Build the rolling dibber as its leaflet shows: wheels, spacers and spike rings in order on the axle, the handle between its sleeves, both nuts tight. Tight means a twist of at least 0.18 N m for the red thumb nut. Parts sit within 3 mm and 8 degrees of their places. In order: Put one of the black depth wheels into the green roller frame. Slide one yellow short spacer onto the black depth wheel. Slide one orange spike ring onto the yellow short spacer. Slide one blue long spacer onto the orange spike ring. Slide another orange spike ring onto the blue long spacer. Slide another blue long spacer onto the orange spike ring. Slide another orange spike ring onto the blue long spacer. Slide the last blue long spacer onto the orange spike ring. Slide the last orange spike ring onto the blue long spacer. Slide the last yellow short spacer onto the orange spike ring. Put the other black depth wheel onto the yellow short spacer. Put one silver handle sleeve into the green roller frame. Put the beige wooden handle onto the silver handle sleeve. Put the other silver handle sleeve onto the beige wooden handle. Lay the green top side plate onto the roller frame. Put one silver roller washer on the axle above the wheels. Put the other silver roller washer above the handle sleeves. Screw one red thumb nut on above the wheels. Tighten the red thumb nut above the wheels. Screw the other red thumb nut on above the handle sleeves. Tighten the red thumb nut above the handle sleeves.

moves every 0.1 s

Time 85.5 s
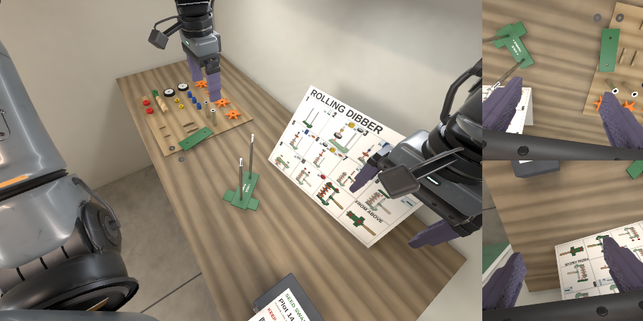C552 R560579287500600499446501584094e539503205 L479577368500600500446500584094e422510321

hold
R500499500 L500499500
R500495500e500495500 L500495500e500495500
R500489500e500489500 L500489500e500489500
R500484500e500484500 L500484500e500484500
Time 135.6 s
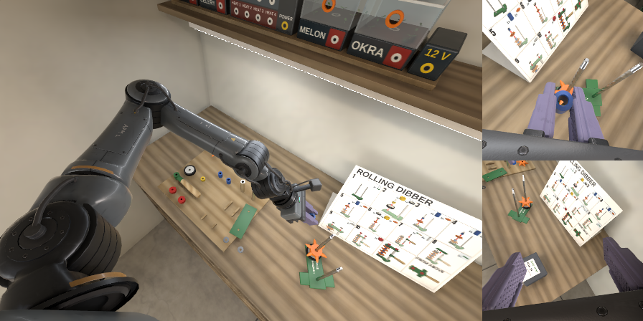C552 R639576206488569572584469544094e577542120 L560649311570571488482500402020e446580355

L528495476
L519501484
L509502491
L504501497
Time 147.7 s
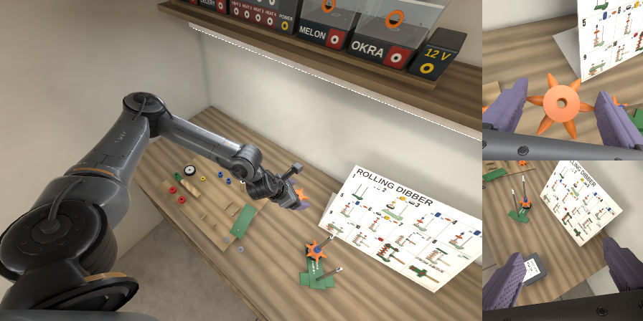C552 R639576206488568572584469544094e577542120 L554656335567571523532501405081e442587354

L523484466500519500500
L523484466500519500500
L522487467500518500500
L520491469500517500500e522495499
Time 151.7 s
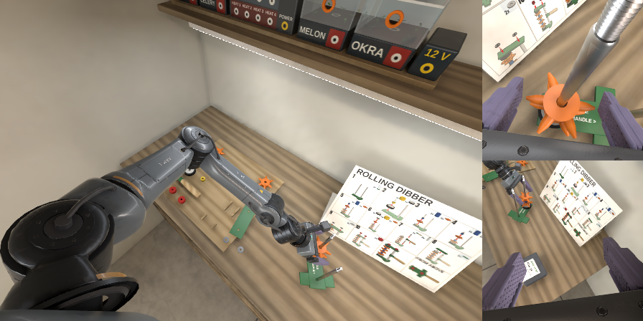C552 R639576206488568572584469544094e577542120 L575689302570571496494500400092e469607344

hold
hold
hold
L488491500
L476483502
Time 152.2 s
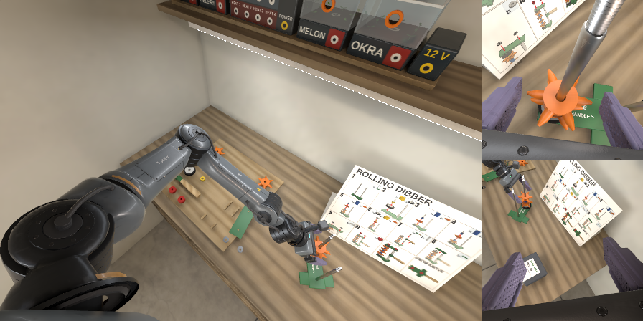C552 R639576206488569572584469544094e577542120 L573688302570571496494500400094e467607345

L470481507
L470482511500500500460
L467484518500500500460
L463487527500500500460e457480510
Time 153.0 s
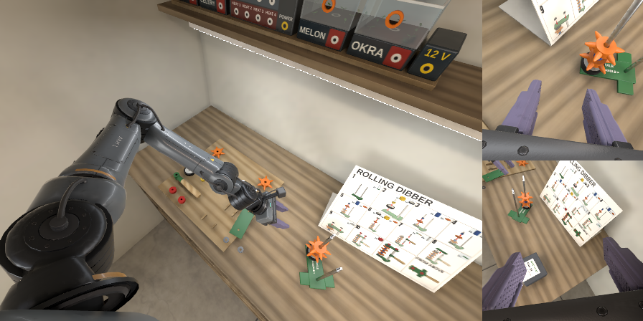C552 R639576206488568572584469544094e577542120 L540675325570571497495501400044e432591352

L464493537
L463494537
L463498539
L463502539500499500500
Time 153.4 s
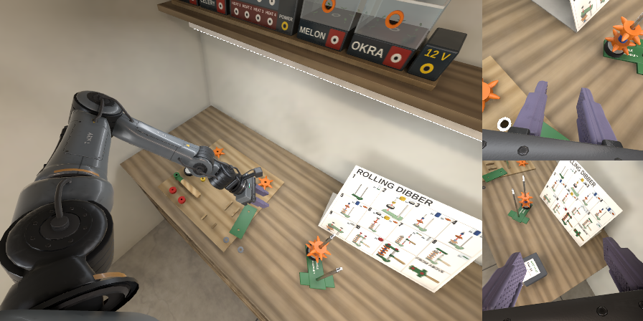C552 R639576206488568572584469544094e577542120 L523674341570571498496501400038e414583348

L465505538
L466509537
L466513537500499500500
L465515537
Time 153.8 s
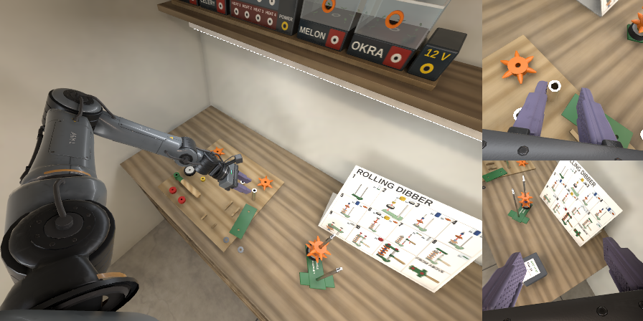C552 R639576206488568572584469544094e577542120 L507678358571571499498501400038e405579344

L465518537
L466520537500499500500
L466520536
L466519536
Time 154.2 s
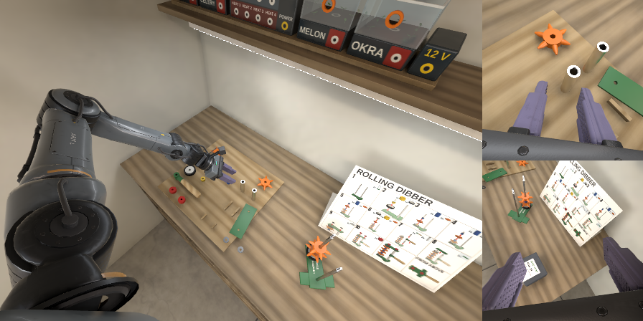C552 R639576206488568572584469544094e577542120 L492687374571571499498501400038e403579343

L467519535500499500500
L469520533
L476520526
L484517518
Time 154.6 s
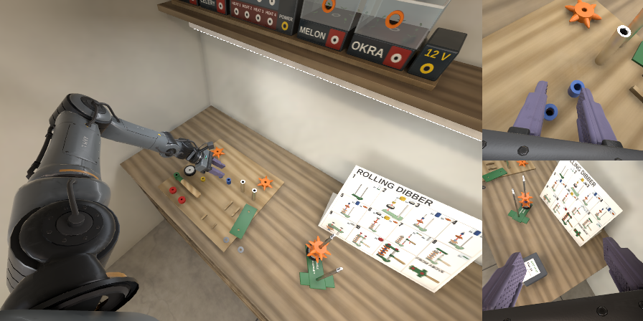C552 R639576206488568572584469544094e577542120 L480694386571571499499500400038e407583345

L492510509
L497504503
hold
hold
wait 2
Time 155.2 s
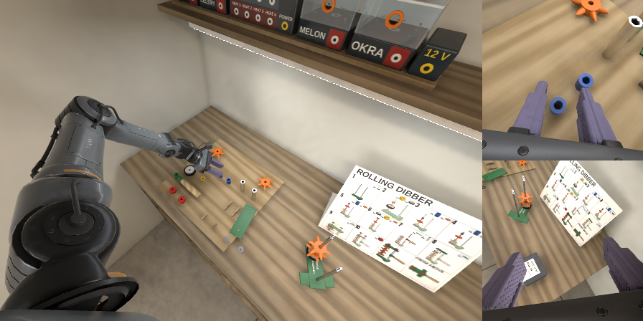C552 R639576206488568572584469544094e577542120 L478697388571571500499501400038e408585345

L501510500
L501520501
L500522500
L499518500
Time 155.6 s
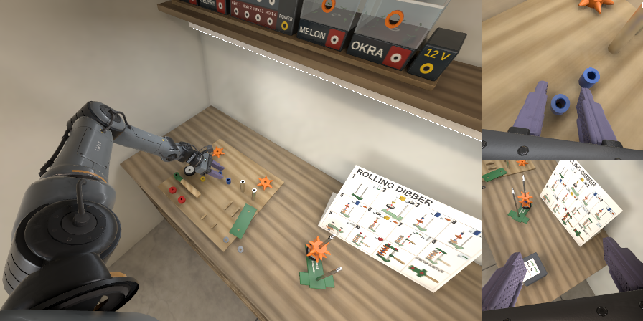C552 R639576206488569572584469544094e577542120 L478704388571571500499500400038e412590346

L499511500
hold
hold
L500499501500499500471
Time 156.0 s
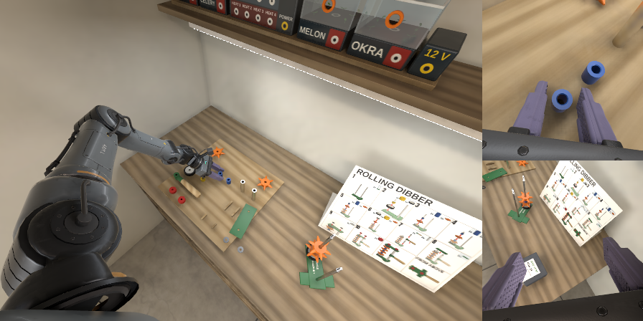C552 R639576206488568572584469544094e577542120 L478706388571571500499501400038e414593346

hold
hold
hold
hold
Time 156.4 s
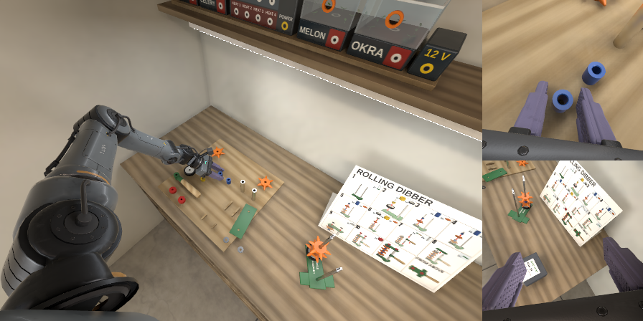C552 R639576206488568572584469544094e577542120 L478706388571571500500501400030e414593346

hold
hold
hold
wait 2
L502486498
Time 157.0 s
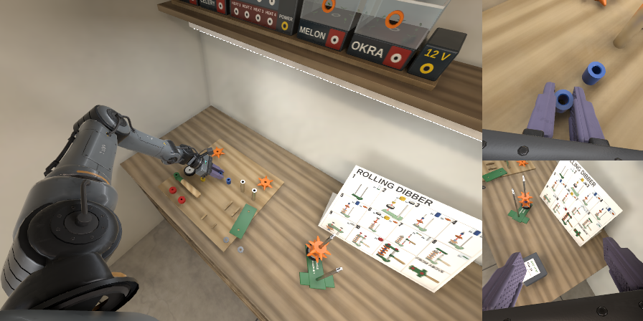C552 R639576206488569572584469544094e577542120 L478706388570571500500500400021e414593346

L505471495
L511465489
L519465480500501500500
L527468473
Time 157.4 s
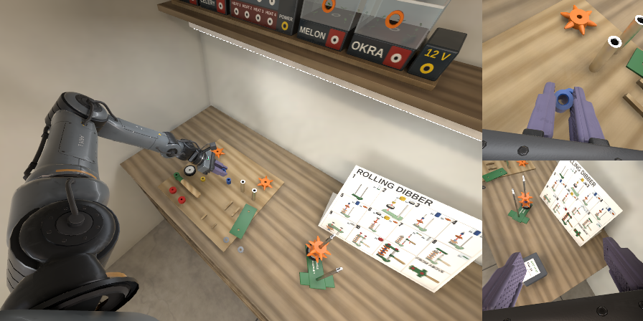C552 R639576206488568572584469544094e577542120 L485690382570571501500501400021e406582344

L531472469
L533473466
L534473466
L533473466
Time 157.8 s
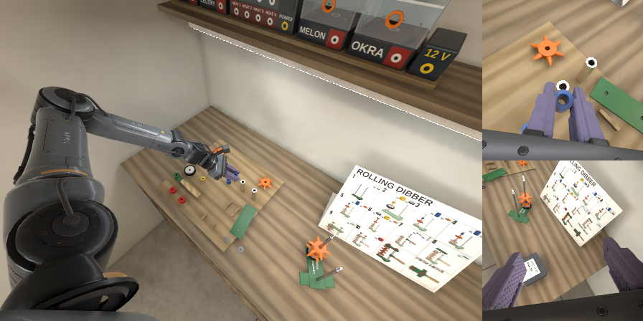C552 R639576206488568572584469544094e577542120 L500678367570571500499501400021e402577342

L533474466
L533475466
L534476466
L533477466
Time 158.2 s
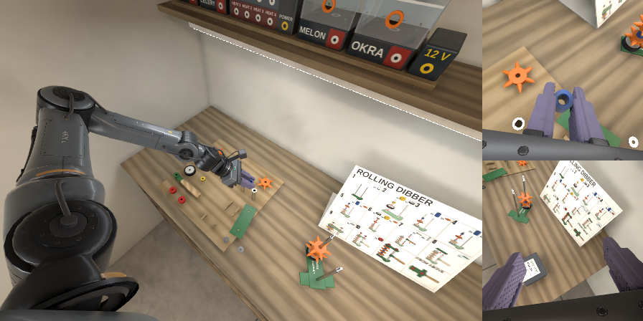C552 R639576206488568572584469544094e577542120 L515667352571571500499501400021e403577343

L533478465
L534481464
L536483463
L536484463e531511512
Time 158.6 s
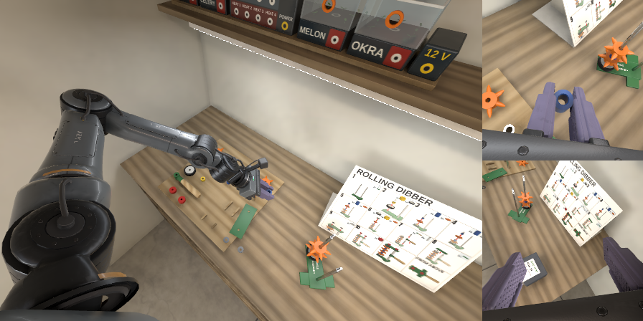C552 R639576206488569572584469544094e577542120 L530659336571571500499501400021e411581347

L536485465e536510512
L535485466e539509511
L534486464
L534485463
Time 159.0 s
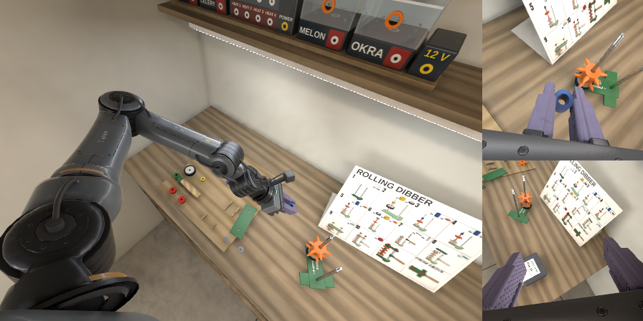C552 R639576206488569572584469544094e577542120 L544654323571571500499501400021e428585352

L534486462
L535488463
L536490467e556504498
L529496475
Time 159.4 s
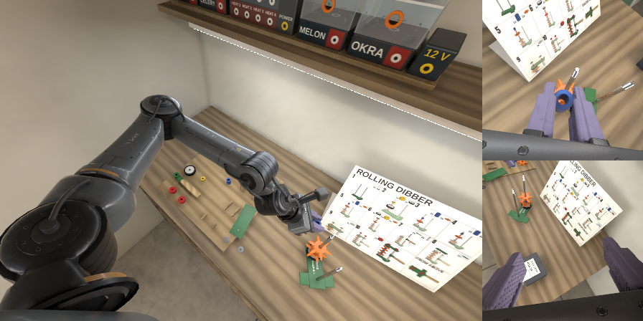C552 R639576206488569572584469544094e577542120 L560648307571571500499501400021e451589353

L520503484
L511504492
L506502497
hold
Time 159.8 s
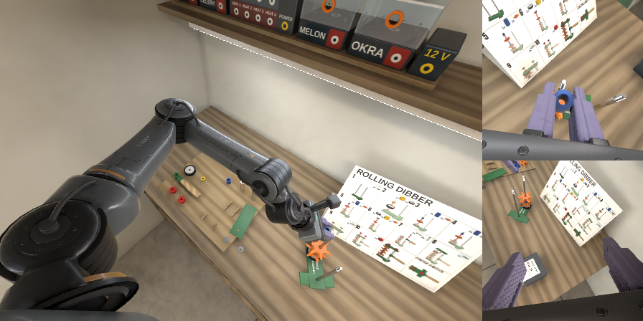C552 R639576206488569572584469544094e577542120 L566649303571571500499501400021e460590352

hold
hold
L509501499
L518502498
L519501498
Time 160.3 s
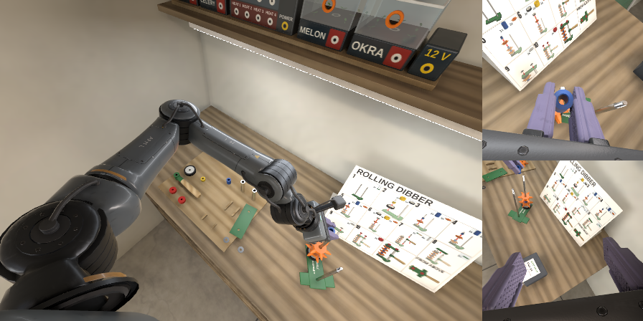C552 R639576206488568572584469544094e577542120 L570649302571571500499501400021e464591351

L514501499
L508502500
L504502499
L502503500
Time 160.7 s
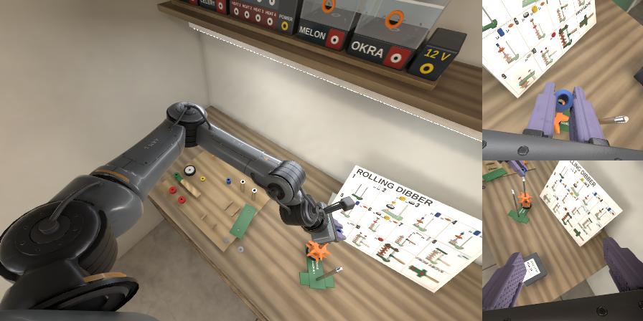C552 R639576206488569572584469544094e577542120 L575650302571571500499501400021e467592350

L501504500
L500505500
L500506500
L500507500
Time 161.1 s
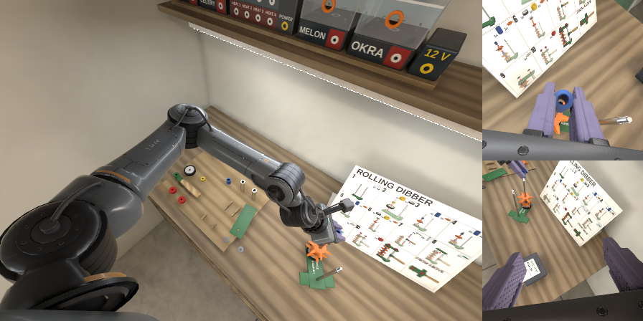C552 R639576206488568572584469544094e577542120 L575652302571571500499501400021e467593350

L500509500
L500511500
L500513500
L500514500
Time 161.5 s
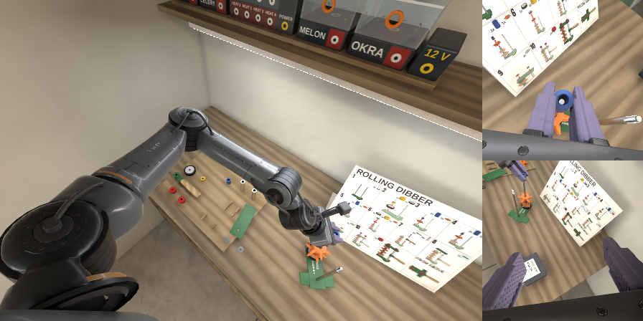C552 R639576206488568572584469544094e577542120 L575657302571571500499501400021e467595349

L500517500
L498528500
L500533500e499513496
L499535500e501513495
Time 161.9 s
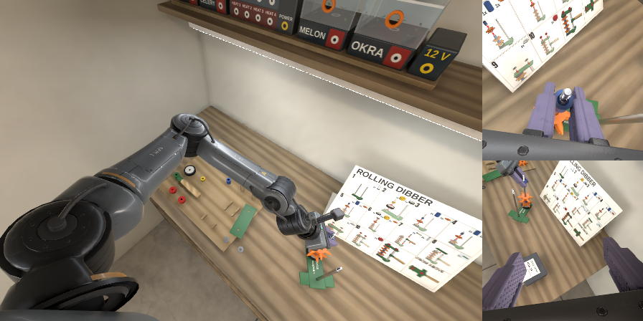C552 R639576206488569572584469544094e577542120 L575668302570571500499501400021e467600348

L500535500
L500532500
L499526500
L499520500
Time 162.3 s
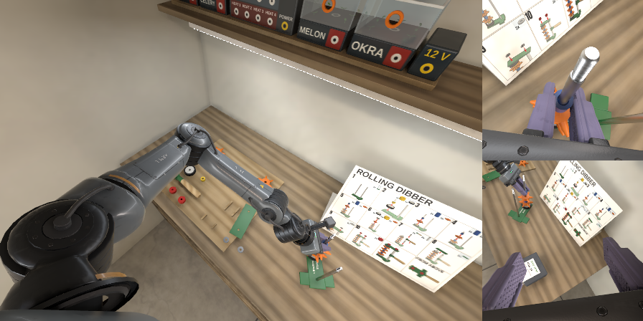C552 R639576206488569572584469544094e577542120 L575682302571571500499501400021e467606345

L500515501500500500517
L500508501
hold
hold
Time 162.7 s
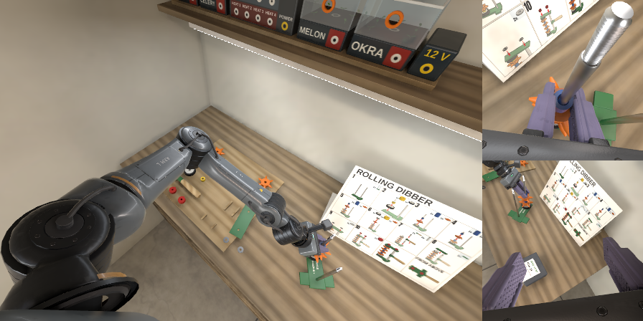C552 R639576206488568572584469544094e577542120 L575686303571571500499501400021e467608345

hold
hold
hold
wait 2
L487491500
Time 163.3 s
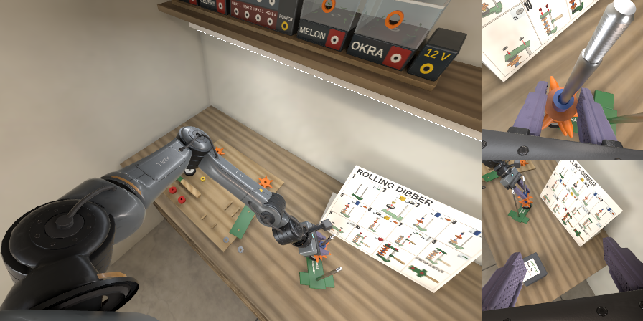C552 R639576206488568572584469544094e577542120 L575686303570571500499501400038e468608345

L474482501500500500540
L468480507500499500540
L469482513500498500540
L467488525500493500540
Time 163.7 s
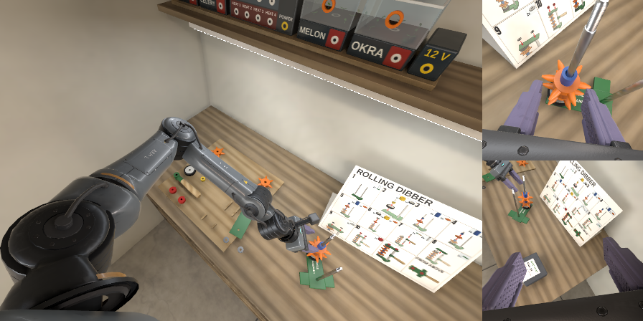C552 R639576206488568572584469544094e577542120 L562678305571571501501501400056e455602349

L466493536500488500538
L466498543500486500500
L468500546500486500500e464486503
L469500546500486500500e466484502
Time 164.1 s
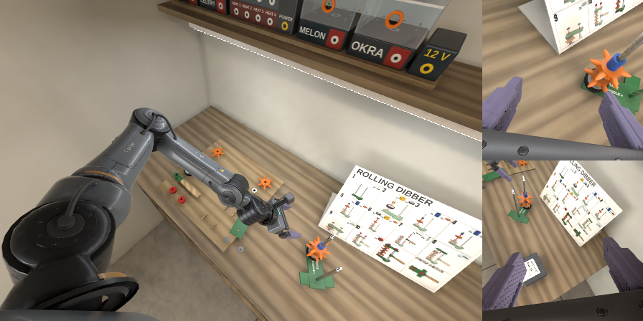C552 R639576206488568572584469544094e577542120 L546676323569571515521501402094e438597351

L469500547500486500500e467485500
L468502546500487500500e469486498
L468503546500487500500
L468503547500486500500
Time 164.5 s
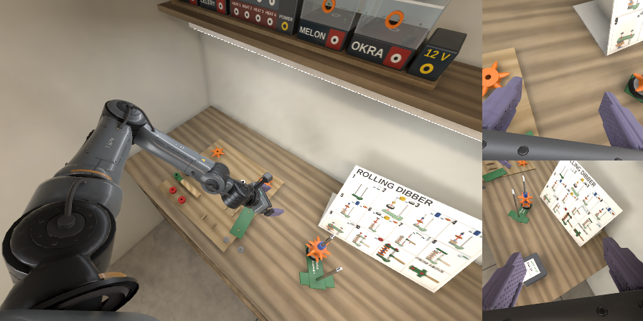C552 R639576206488568572584469544094e577542120 L532676343564571529540501408094e424591350

L468504547500486500500
L468503547500486500500
L468504545500486500500
L469505546501486500500
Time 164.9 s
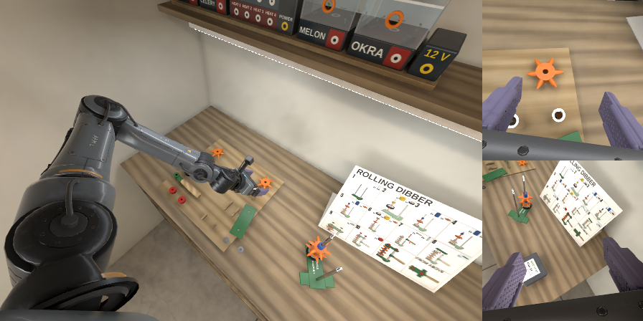C552 R639576206488568572584469544094e577542120 L517678363557571542559500419094e414586348

L469507546501487500500
L468508546500486500500
L467508545500486500500
L467510545500486500500
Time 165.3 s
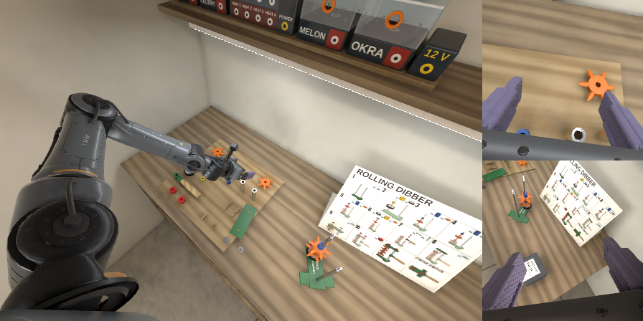C552 R639576206488568572584469544094e577542120 L502681383547571553575500433094e410584346

L468511546500486500500
L468512545500487500500
L467512544500487501500
L467512543500486501500
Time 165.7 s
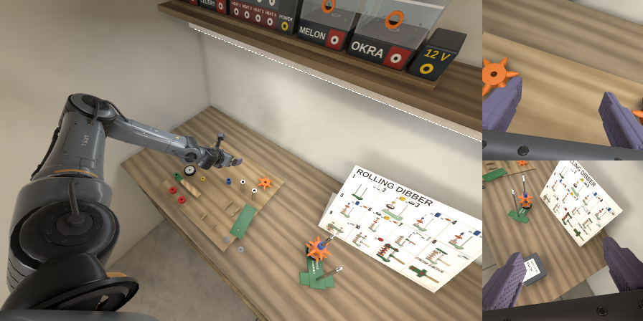C552 R639576206488568572584469544094e577542120 L487687403535571561587501450094e410584346

L468513543500486500500
L468514542500486500500
L470514539501486500500e515508505
L479518529501490500500e516511504
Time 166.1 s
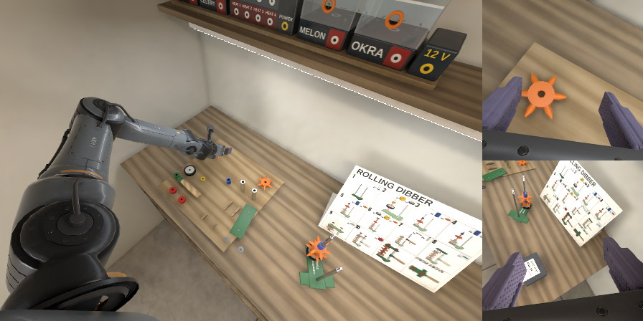C552 R639576206488569572584469544094e577542120 L473693421521571567595500470094e414587348

L489520517500495500500e515514503
L494516506
hold
hold
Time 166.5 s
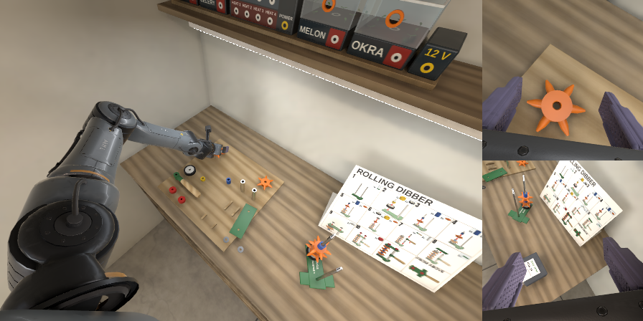C552 R639576206488568572584469544094e577542120 L470698426518571568597500474094e419591349

hold
hold
hold
L499508501
L499516501
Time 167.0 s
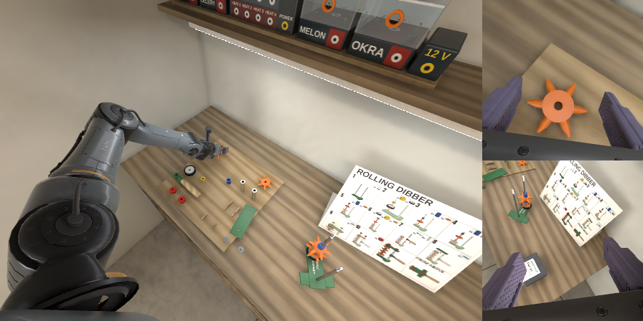C552 R639576206488568572584469544094e577542120 L470701426518571568597500474094e419592349

L499517500
L499513500
L499507500
hold
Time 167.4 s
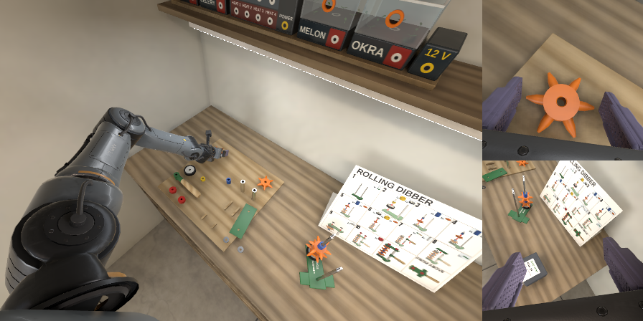C552 R639576206488569572584469544094e577542120 L470706426518571568597500474094e422596349

hold
L500500501500500500474
hold
hold
hold
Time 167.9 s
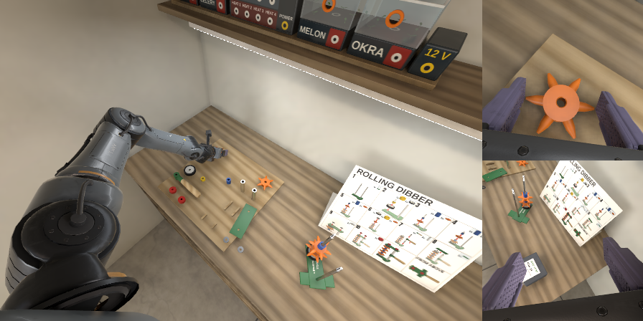C552 R639576206488568572584469544094e577542120 L470706426518571568597500474082e422596349

hold
hold
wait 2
L501485498
L505471494
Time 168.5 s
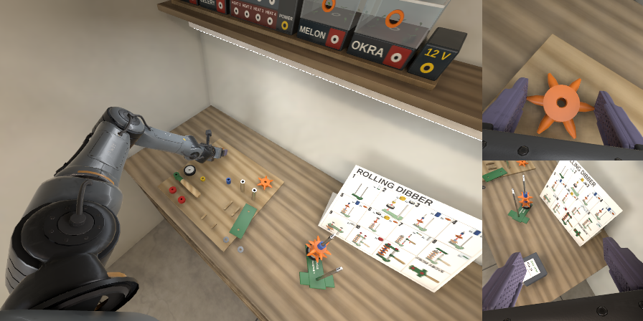C552 R639576206488569572584469544094e577542120 L470703426518571568597500474081e421594349

L513467486500505500500
L523469476500510500500
L529475468500512500500
L533480463500513500500
